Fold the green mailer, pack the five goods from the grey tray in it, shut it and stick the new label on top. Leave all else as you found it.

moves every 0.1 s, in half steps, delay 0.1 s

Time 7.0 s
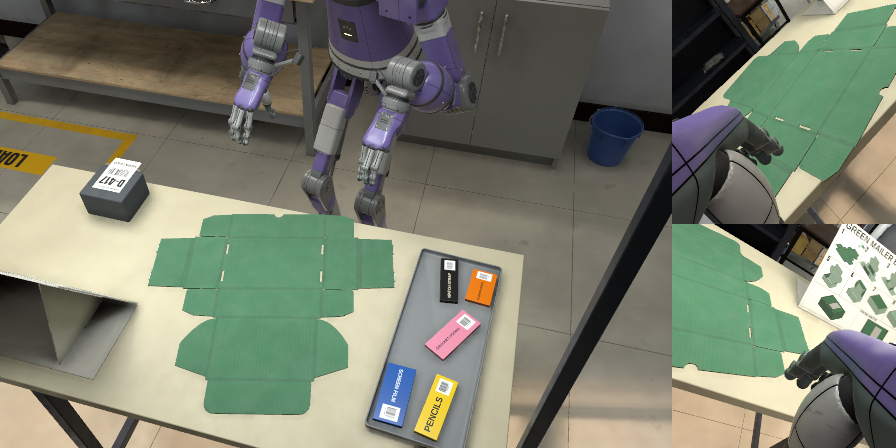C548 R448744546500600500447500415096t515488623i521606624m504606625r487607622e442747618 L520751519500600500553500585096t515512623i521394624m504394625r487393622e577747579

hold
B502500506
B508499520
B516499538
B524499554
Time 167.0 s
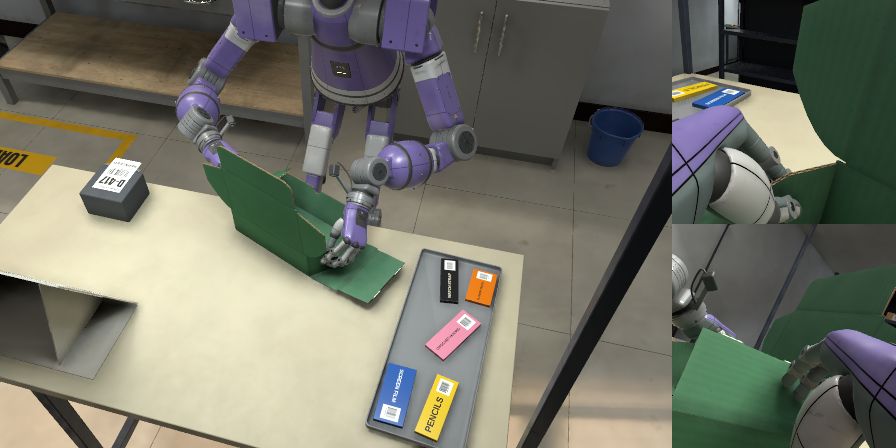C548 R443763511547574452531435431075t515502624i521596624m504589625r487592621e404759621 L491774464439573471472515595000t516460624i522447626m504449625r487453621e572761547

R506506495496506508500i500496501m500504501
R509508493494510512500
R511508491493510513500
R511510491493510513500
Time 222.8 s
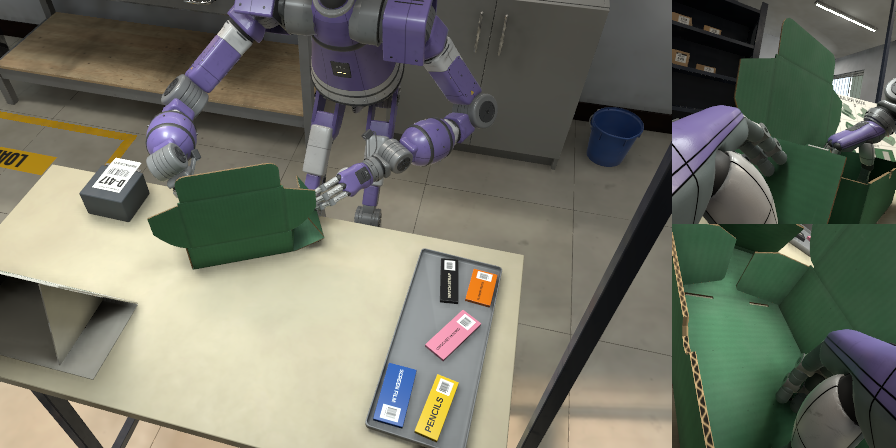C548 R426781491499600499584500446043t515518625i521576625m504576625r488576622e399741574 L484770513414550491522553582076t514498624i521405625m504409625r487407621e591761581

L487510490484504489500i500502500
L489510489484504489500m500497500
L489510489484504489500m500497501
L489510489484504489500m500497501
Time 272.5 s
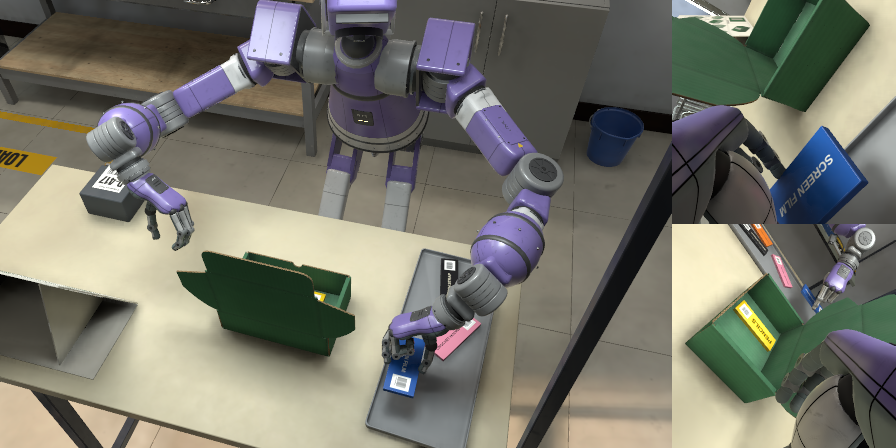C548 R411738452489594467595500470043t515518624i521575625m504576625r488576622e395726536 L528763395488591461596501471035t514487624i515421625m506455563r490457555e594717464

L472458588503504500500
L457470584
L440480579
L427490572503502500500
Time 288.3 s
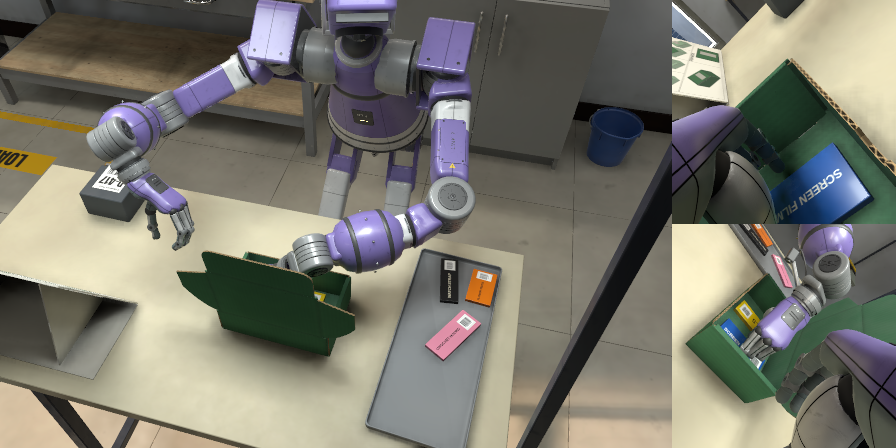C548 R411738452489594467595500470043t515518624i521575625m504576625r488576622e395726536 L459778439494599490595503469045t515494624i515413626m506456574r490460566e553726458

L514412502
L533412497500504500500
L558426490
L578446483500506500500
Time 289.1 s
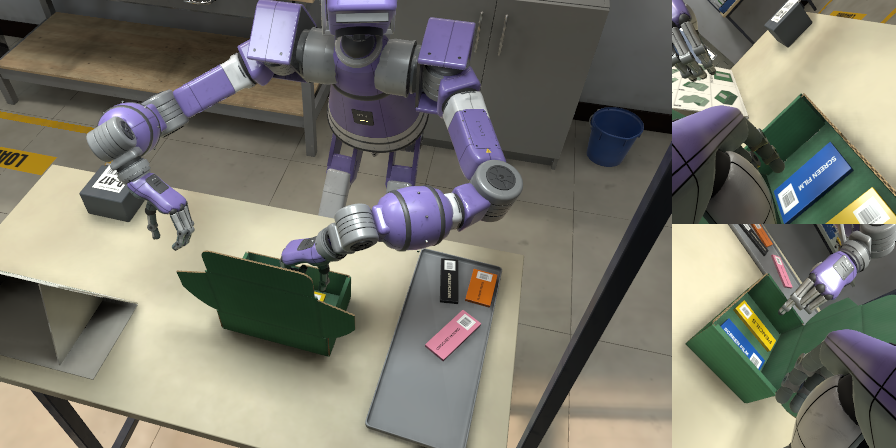C548 R411738452489594467595500470043t515518624i521575625m504576625r488576622e395726536 L482755434492599489593503463045t515494624i515413626m506456574r490460566e572714456

L596504474500508500500e564500521
L599508474500510500500e562502521
L599506474500510500500e556500523
L598508477500512500500e551500524
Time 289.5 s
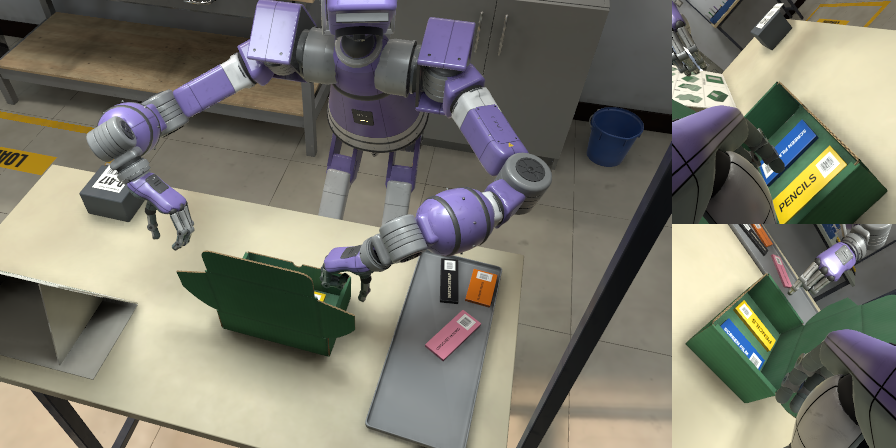C548 R411739452489594467595500470043t515518624i521575625m504576625r488576622e395726536 L502756429491599489590503457045t515494624i515413626m506456574r490460566e587713460

L598506477500514500500
L597512478500514500500
L598512477497516500500
L598516480497518500500
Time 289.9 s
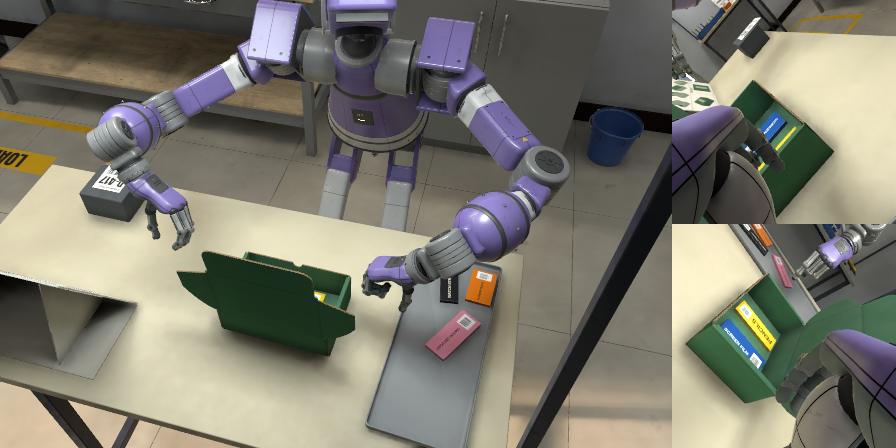C548 R411738452489594467595500470043t515518624i521575625m504576625r488576622e395726536 L525758424489599489585504447045t515494624i515413626m506456574r490460566e599714466

L599520481498520501500
L598526482498522501500e521496514
L593532486497522500500
L581548488497522500500
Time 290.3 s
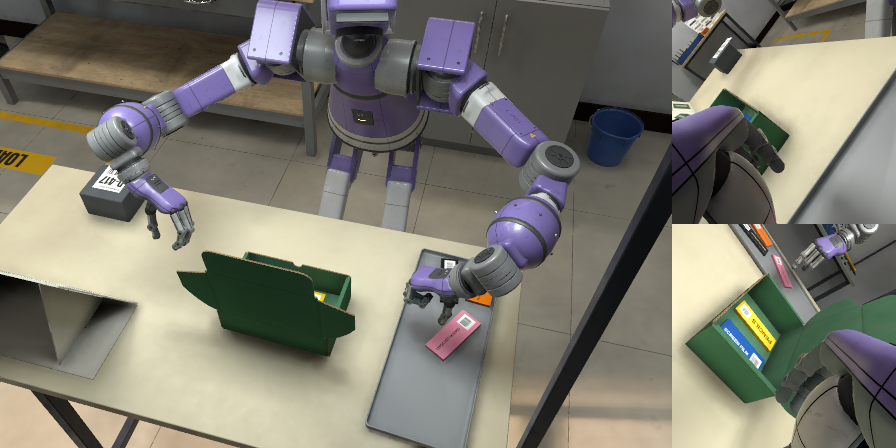C548 R411738452489594467595500470043t515518624i521575625m504576625r488576622e395726536 L543762420486598489577504436045t515494624i515413626m506456574r490460566e603714469

L569564492497520500500
L548562493497514500500
L530548497499508498500
L513526500
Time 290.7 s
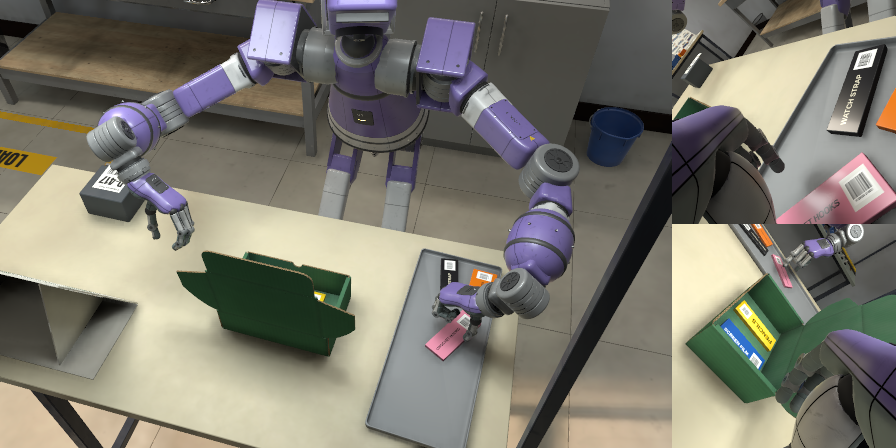C548 R411738452489594467595500470043t515518624i521575625m504576625r488576622e395726536 L556774419484598489568503427045t515494624i515413626m506456574r490460566e603717470

L503508500500502500500
hold
L500500500
hold
L504512502
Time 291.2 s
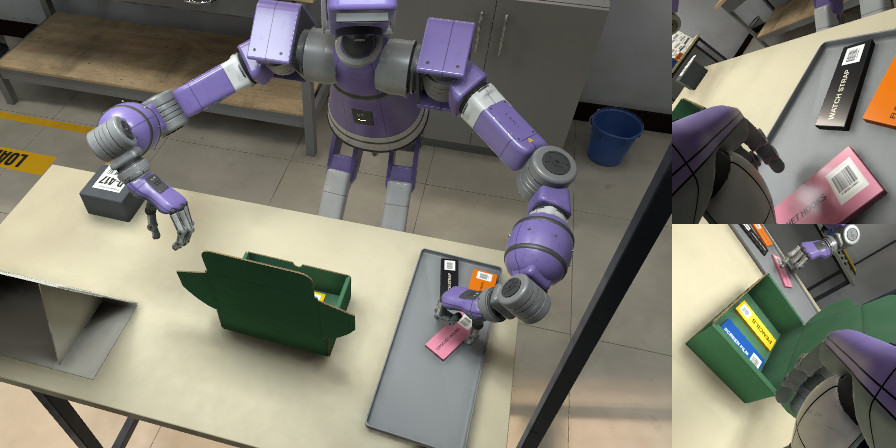C548 R411738452489594467595500470043t515518624i521575625m504576625r488576622e395726536 L556775419484598490568503426045t515494624i515413626m506456574r490460566e603718470

L505522504
L505528504
L501524502
L500520500
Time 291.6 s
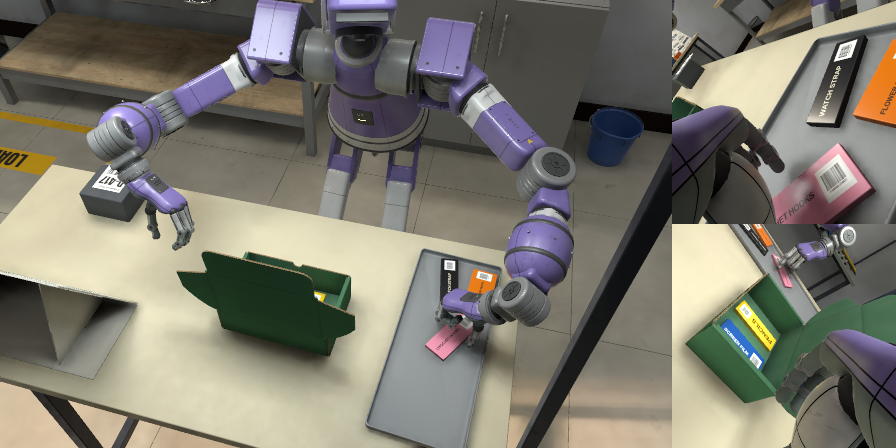C548 R411738452489594467595500470043t515518624i521575625m504576625r488576622e395726536 L557779419484598490568503426045t515494624i515413626m506456574r490460566e603719471

L500514500
hold
hold
Lt501500500
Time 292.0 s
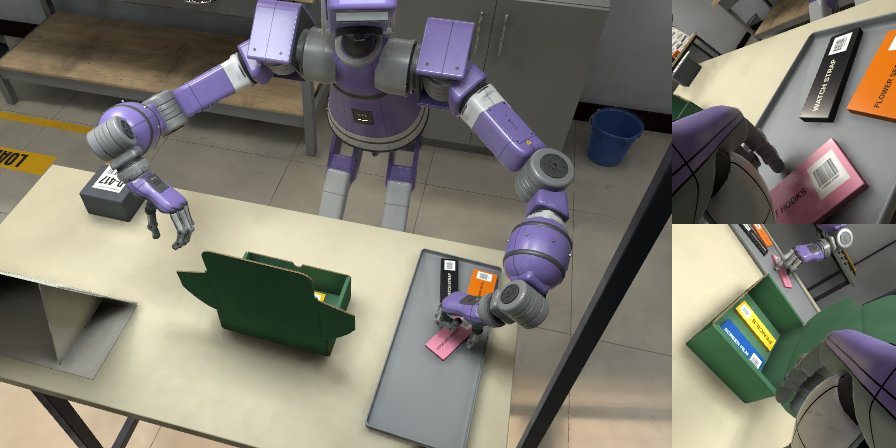C548 R411738452489594467595500470043t515518624i521575625m504576625r488576622e395726536 L557781419484598489568502427044t514494624i515413626m506456574r490460566e603720471

hold
Lt501497500i500502500
L501504502t501495500i500504500
L501502502t501492500i500507500
Lt501488501i500511500
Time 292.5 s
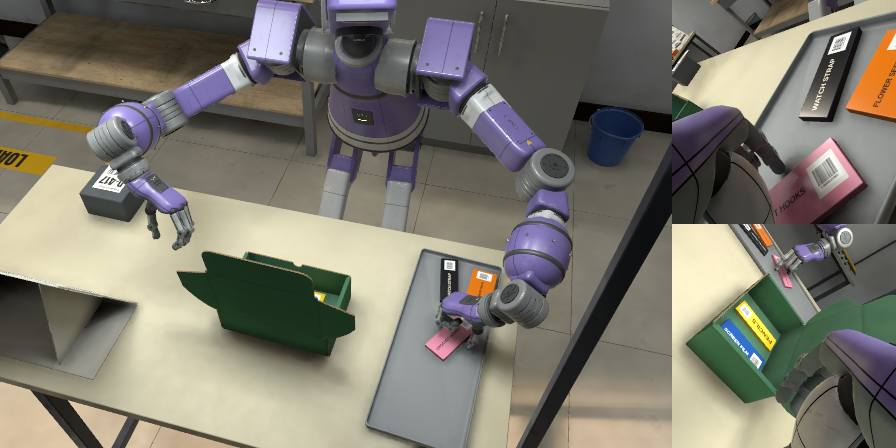C548 R411738452489594467595500470043t515518624i521575625m504576625r488576622e395726536 L557781419485598489568502427042t514493624i515415626m506456574r490460566e603720471

Lt501488501i500512500
L498502501t501489500i500505500
Lt501502500
Lt502494499i501509498m500500499r500500499
Lt502485498i502519496m500500497r500500497
Lt502478496i502523494
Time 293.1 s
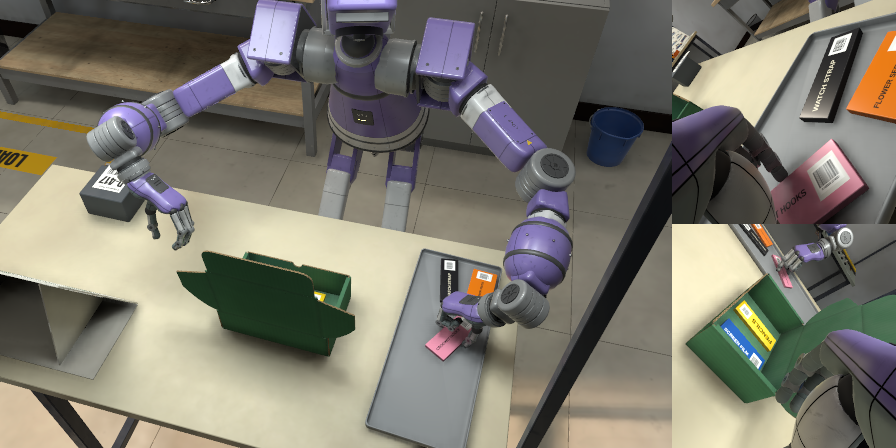C548 R411738452489594467595500470043t515518624i521575625m504576625r488576622e395726536 L557781419484598489568503426031t514487625i515425626m506456574r490460566e603720471

Lt502477496i502521495m500500497r500500497
Lt502475495i502523494m500500497r500500497
Li503523494m500500497
Lm500500497r500500497
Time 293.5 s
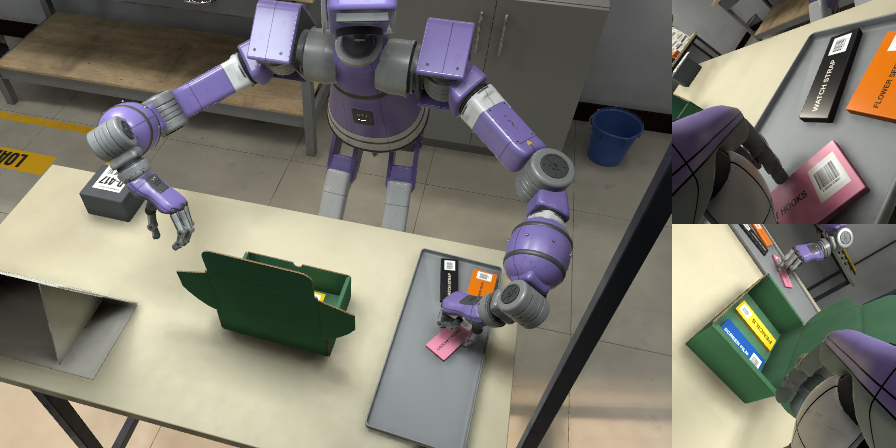C548 R411738452489594467595500470043t515518624i521575625m504576625r488576622e395726536 L557781419484598489568503426029t514486624i515427625m506456569r490460561e603720471

Lm500500497
Lm500500497r500499497
hold
Lt503478496i503521495m500500497
L498496501t502481497i502519496m500499498r500499499
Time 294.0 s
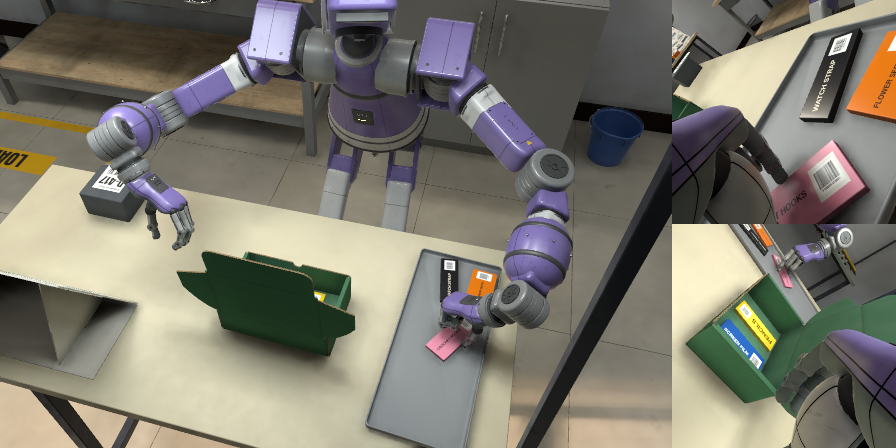C548 R411738452489594467595500470043t515518624i521575625m504576625r488576622e395726536 L557781419484598489568503426029t514486624i515427625m507456565r490459557e603720471

L498486501t502483498i502517497m500499498
L500468500t501484498i501516497r500499499
L497452500500498500500t501488498i501512497r500499499e512474499
L482432499500490500500t501491498i501508498
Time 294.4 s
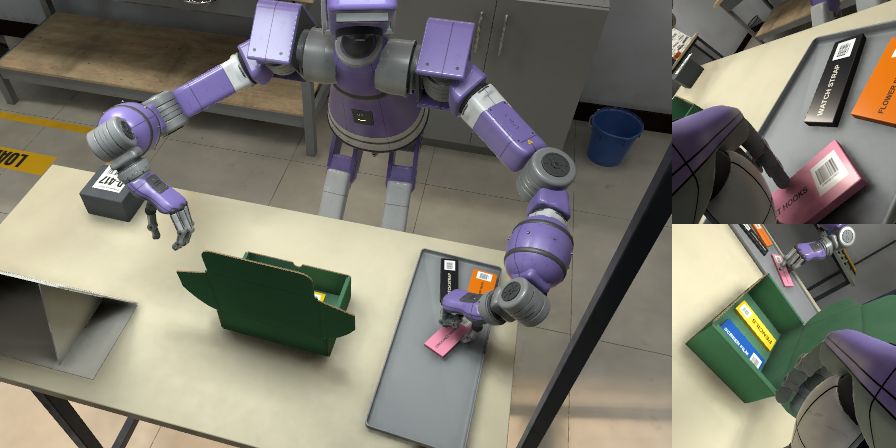C548 R411738452489594467595500470043t515518624i521575625m504576625r488576622e395726536 L557778420484598490568503426014t515476624i516438624m506455563r490458556e603719471

L464420500500482500500
L449426499500474500500t500503502i499494503m500501512r500502510
L434438500500468500500t499503503i498494504
L421454503501468502500t499501502i499496503
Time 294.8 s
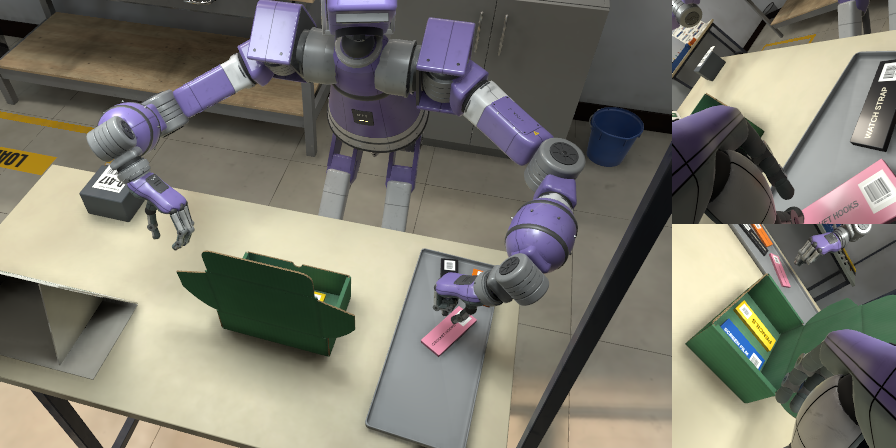C548 R411738452489594467595500470043t515518624i521575625m504576625r488576622e395726536 L551763419486598487576503435004t516469622i517443623m507456565r490458558e606713471

L412466507501470502500t500495501i500503501
L405478515501474502500t500493500i501506500e485494487
L403486519501478502500t500494500i501506500
L403494522501482502500t500494500i501507500
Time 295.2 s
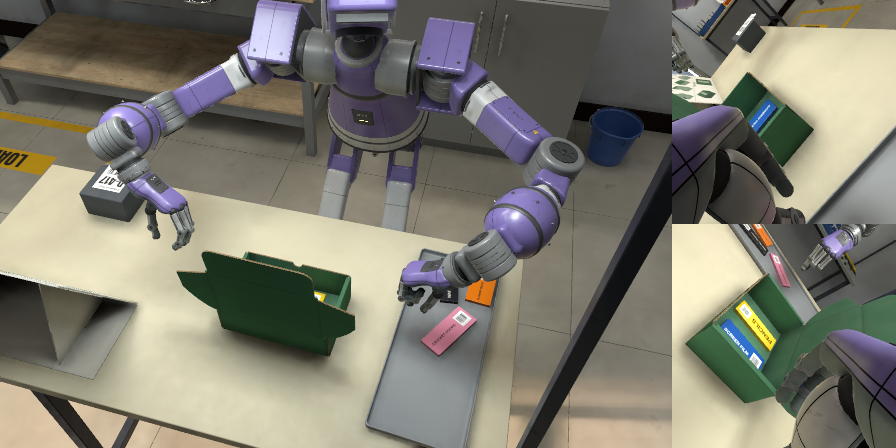C548 R411738452489594467595500470043t515518624i521575625m504576625r488576622e395726536 L531755421489598485589503454002t515466625i516442626m507456574r490459566e603712469

L403500522501484502500t500495500i501506500
L403500522500486500500t500495500i500504499
L404498524498488501500t500495499e456500473
L400498524498490501500t500495499i500504499e451498472
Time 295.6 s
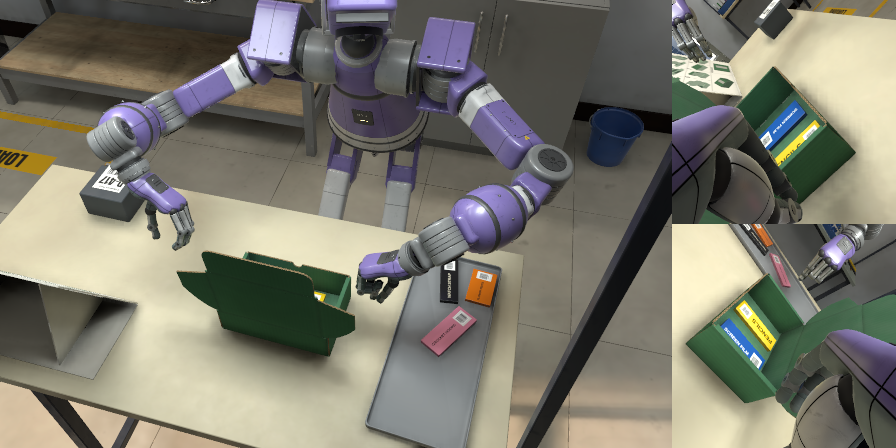C548 R411738452489594467595500470043t515518624i521575625m504576625r488576622e395726536 L514755425491598485593503464000t515462625i517449625m507456574r490459566e597713465

L402502523i500501500m500500499e444502473
L403504522501496502500t501491498i501505499r500500499e434504473
L406510519t501485495i502513495m500500497r500500497
L418530515i502513495m500500497
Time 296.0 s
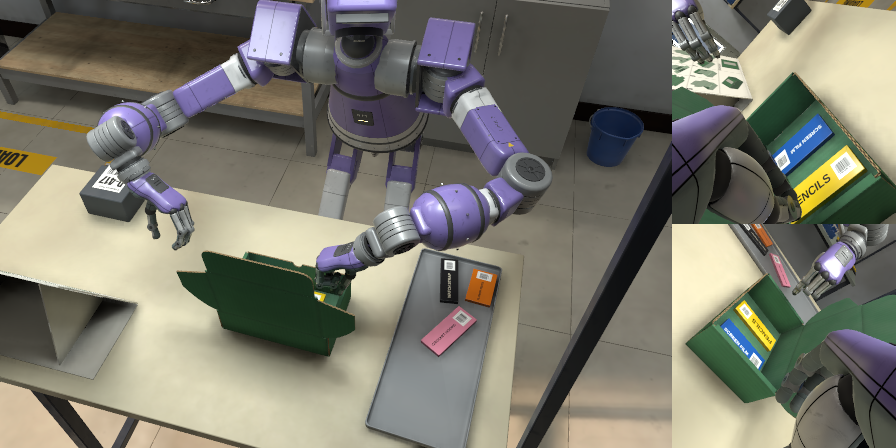C548 R411738452489594467595500470043t515518624i521575625m504576625r488576622e395726536 L493755430491598484595503468000t515460625i517449626m507456574r490459566e585713459

L435554510498500501500m500500497r500500497
L459560506m500500497r500500497
L481546502m500500497
L496528501t502488496m500500497r500500497
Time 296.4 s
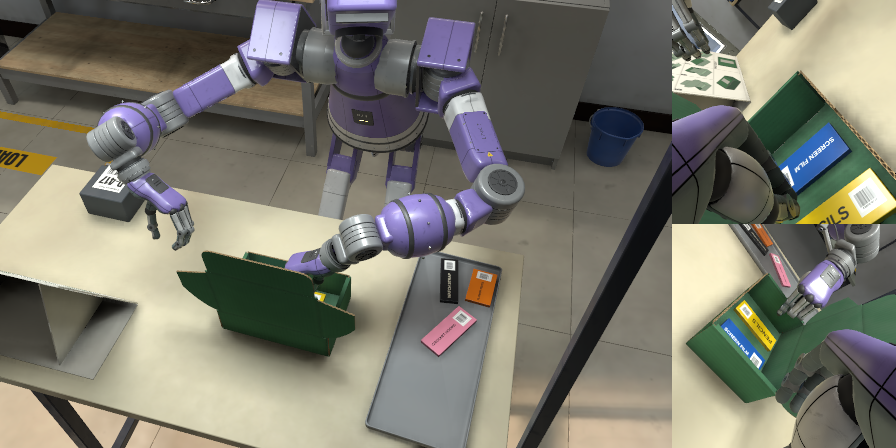C548 R411738452489594467595500470043t515518624i521575625m504576625r488576622e395726536 L479764432491598485595504469000t514459624i517449626m507456570r490459562e574718457

Lm500500497
Lm500500497r500499497
Li502512496m500500497
Lm500500497r500499498
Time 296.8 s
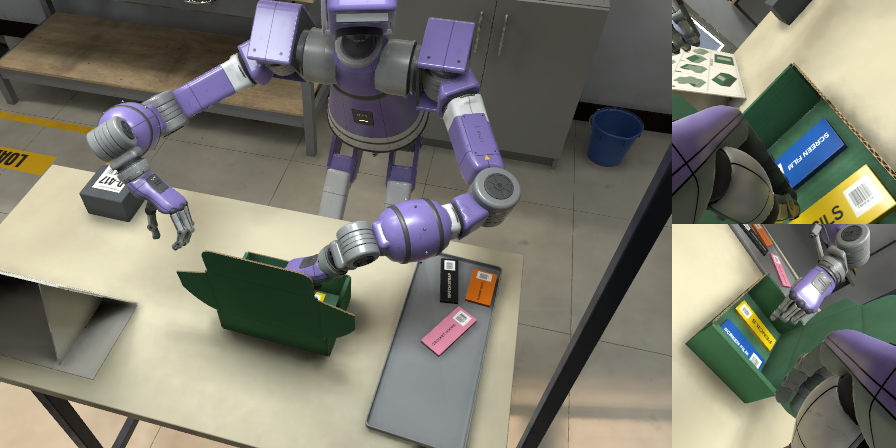C548 R411738452489594467595500470043t515518624i521575625m504576625r488576622e395726536 L479767432491598484595504469000t514459625i517449625m507456566r490459558e573720457

Lt502489496i502511496m500499498r500499499
Lt501498499i500501500m500500502r500500501
Lt501499499i500499500m500501506r500501505
Lt500496499i500501500m500501507r500502506
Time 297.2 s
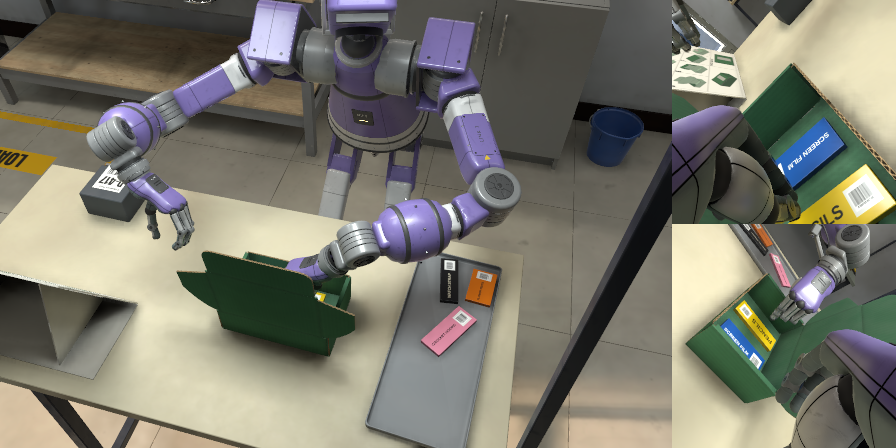C548 R411738452489594467595500470043t515518624i521575625m504576625r488576622e395726536 L479767432491598484595504469000t515460625i517450625m507456564r490458557e573720457

Lt501488497i501509497m500500503r500501503
Lt502487496i502510496
Lt502487496i502511496m500500497r500499498
Lm500500497r500500497
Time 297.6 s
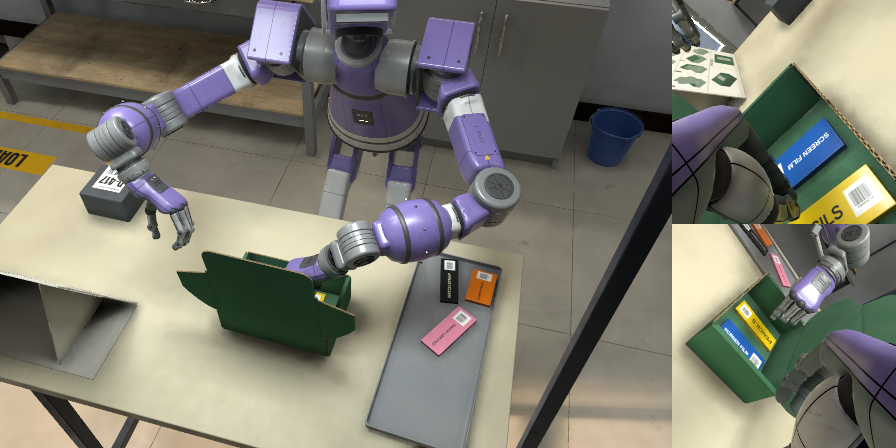C548 R411738452489594467595500470043t515518624i521575625m504576625r488576622e395726536 L479767432491598484595504469000t514459625i517449625m507456569r490459562e573720457

Lt502487495i502512495m500500497r500500497
Lt502489496i502511496m500500497r500499497
Lm500499498
Lt502487495i502512495m500499498
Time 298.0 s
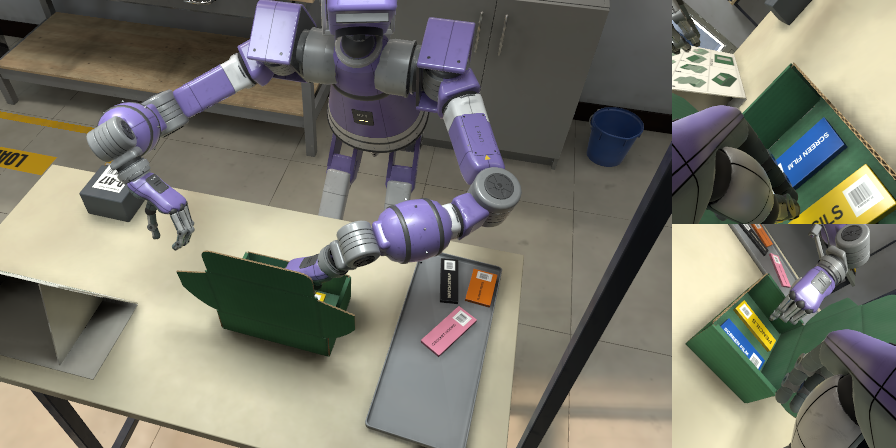C548 R411738452489594467595500470043t515518624i521575625m504576625r488576622e395726536 L479767432491598484595504469000t514458624i518449626m507456565r490458558e573720457

L503492500t502488496i501512495m500499498r500499499
L510476500498504501500i501512495
L524456499494506502500
L548446496491510505500e548472506
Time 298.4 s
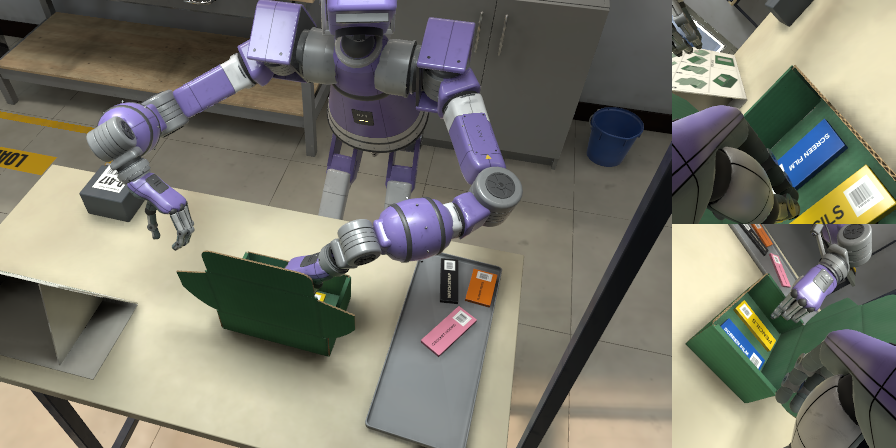C548 R411738452489594467595500470043t515518624i521575625m504576625r488576622e395726536 L480765432490598484595504468000t514458624i518449625m507455563r490457557e574719457

L571450490489514506500e567474514
L589468484491516507500r500500499
L595486482491516507500
L597498481488514507500
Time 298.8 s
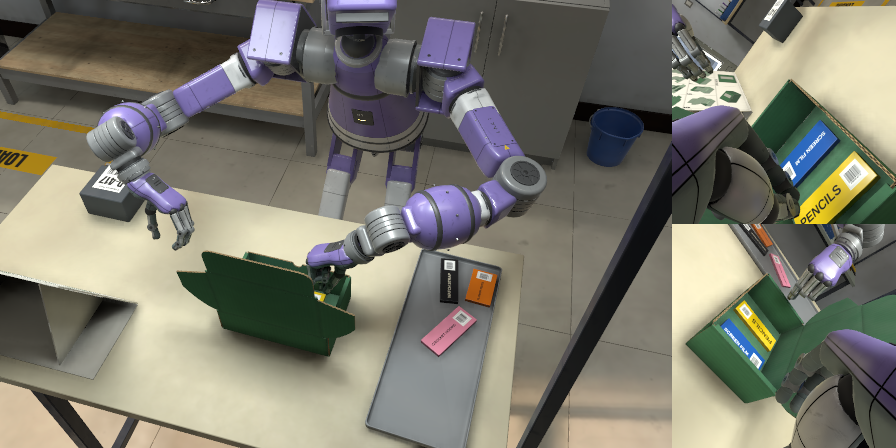C548 R411738452489594467595500470043t515518624i521575625m504576625r488576622e395726536 L493756430485596478591505459000t515458624i519449626m507455563r490457556e587715460

L598506482488514507500
L598510482489516506500
L598512482489518506500r500500501e559496540
L595514485488516507500t501496498i499506498m500501504r500501504e553492540
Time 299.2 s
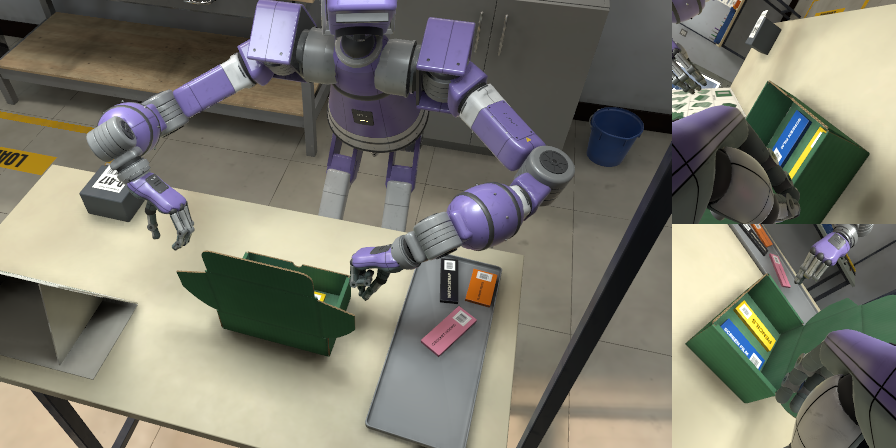C548 R411738452489594467595500470043t515518624i521575625m504576625r488576622e395726536 L513756426477593471586506449000t515458624i519449626m507455563r490457556e602716469

L597518485488516507500t501501499i499500499m500502508r500501506e550494542
L597522485488518507500t500510500i498489501m500501507r500500507e543498540
L596526486486518508500t500503500i499495500m500500506r500501506e537500537
L593530486486518508500t500507500i498492500m500500505r500501504e530500532
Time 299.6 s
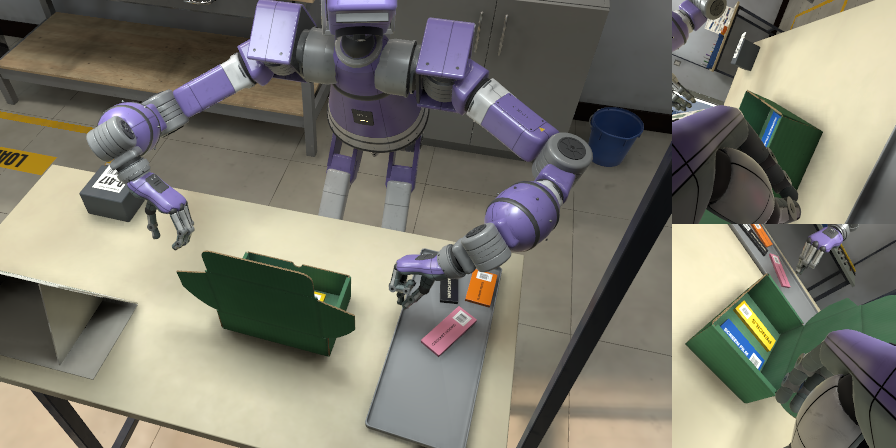C548 R411739452489594467595500470043t515518624i521575625m504576625r488576622e395726536 L535760423467588466578505437000t515463624i517444626m507457570r490458563e614715479

L590538489488516507500t500502500i498497499
L577556491489516506500t500508500i498492500r500501501
L561562493489512506500t500503500i499497500
L540556497492508503500t500507500i499493500
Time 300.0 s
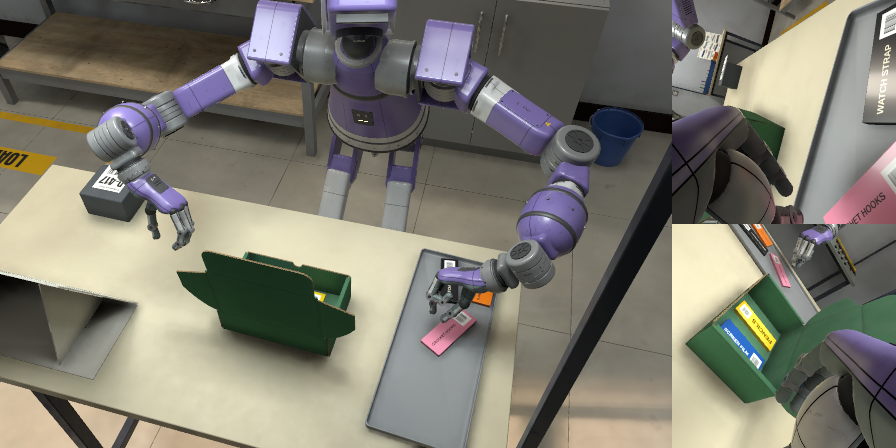C548 R411738452489594467595500470043t515518624i521575625m504576625r488576622e395726536 L550767421459583463571504429005t515468624i515439625m507457575r490459566e617716483

L524540499496506501500t500510500i500489500
Lt500515500i500484500
Lt500518500i500483500
L498500501t500514500i500487500
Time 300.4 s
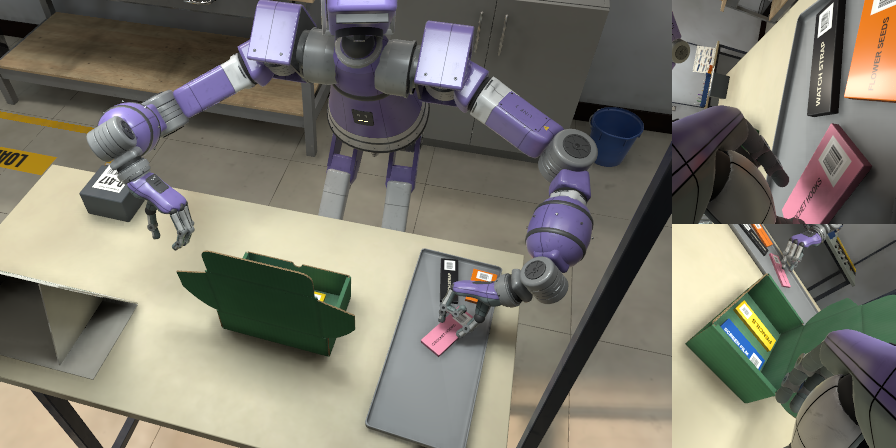C548 R411738452489594467595500470043t515518624i521575625m504576625r488576622e395726536 L556776420455581462567503426026t515482624i515423626m507457575r490460566e617719484

hold
hold
hold
L499510506
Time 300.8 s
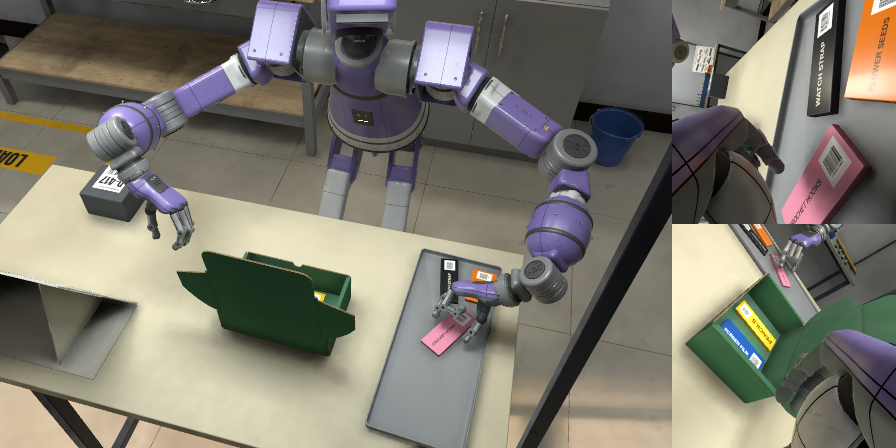C548 R411738452489594467595500470043t515518624i521575625m504576625r488576622e395726536 L556776421456581462567502426043t515493624i515414626m507457575r490460566e617719484

L497518512
L497524510
L498524504
L498520501
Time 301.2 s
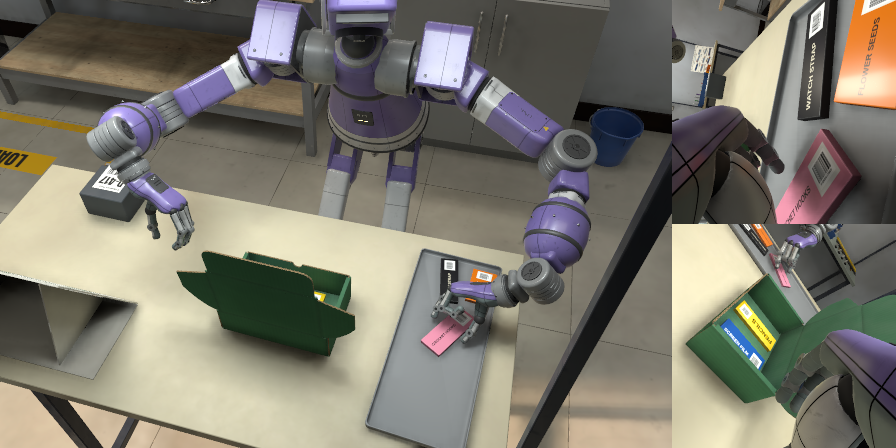C548 R411738452489594467595500470043t515518624i521575625m504576625r488576622e395726536 L555779422456581462567502426043t515493624i515413626m507457575r490460566e617719485

L500514500
L500508500
Lt501500500
Lt502500500
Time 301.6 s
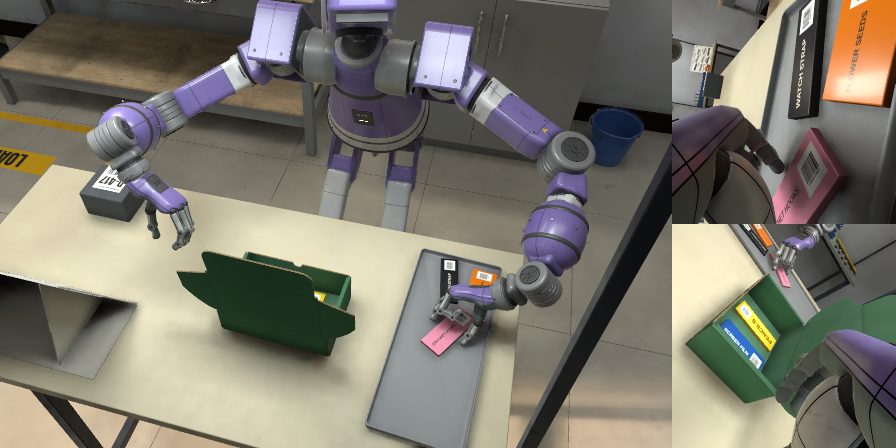C548 R411738452489594467595500470043t515518624i521575625m504576625r488576622e395726536 L555782422456581462567502426043t513493624i515413626m507457575r490460566e617721484

hold
Lt503497501i500502500
L500504500t502496500m500500499
L500506500t502492500i500507500m500500497r500500498
Lt503489500i501509500r500500497
L500506500t503488500i501510500m500500497r500500497
Lt503491500m500500497r500500497
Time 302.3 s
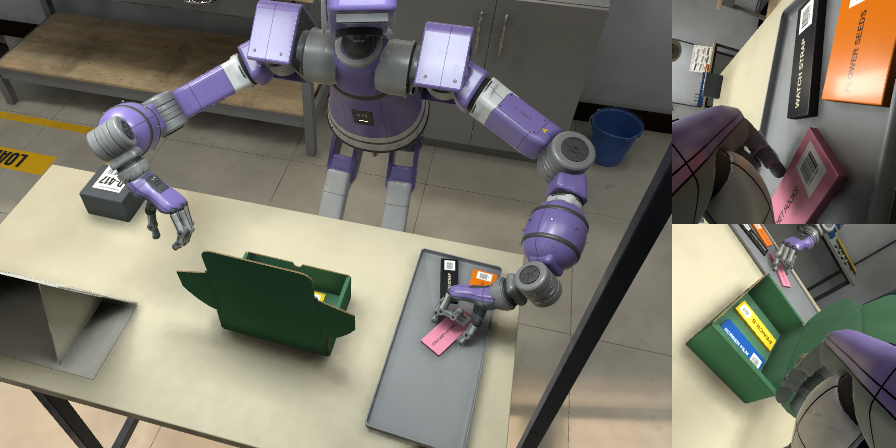C548 R411738452489594467595500470043t515518624i521575625m504576625r488576622e395726536 L555782422456581462567502426034t512487624i515420626m507457572r490460564e617721485

Lt503497500i501503500m500500497r500500497
Lt503497500i501503500m500500497r500500497
L500504500t503493499i501507499m500500497r500499498
Lt503492499i501508499m500500497r500499498
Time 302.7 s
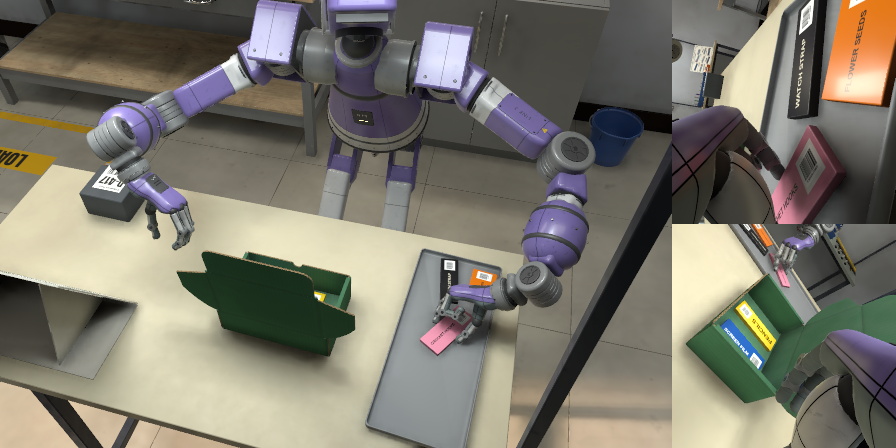C548 R411738452489594467595500470043t515518624i521575625m504576625r488576622e395726536 L555782422455581462567502426030t512484624i515421626m507457568r490460560e617721484

L500502500t503491499i501509499m500500497r500499498
Li501509499r500499498
L500500500t503491499m500499498r500499498
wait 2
L500498500m500499499r499499499
